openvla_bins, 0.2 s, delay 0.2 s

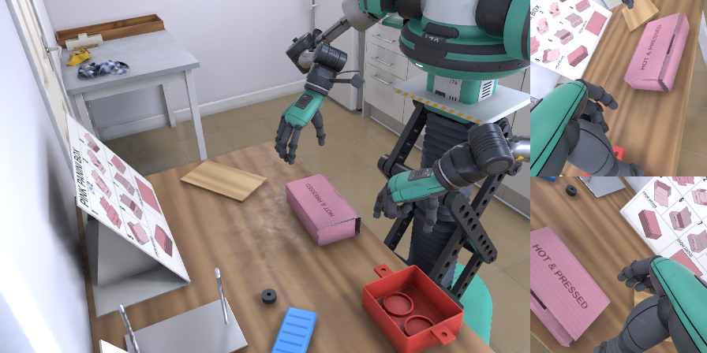R 99 -65 1086, 11 82 56, -77 43 -47, 90, tips 15 -6 124, 21 100 125, 4 99 125, -12 100 122, -28 100 105. L 261 82 856, 0 81 58, 90 25 -35, 55, tips 15 1 124, 15 -94 125, 6 -43 74, -10 -40 66, -21 -39 59. Base. Camera 690, -8 -83 -55

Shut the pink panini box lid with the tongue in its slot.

done
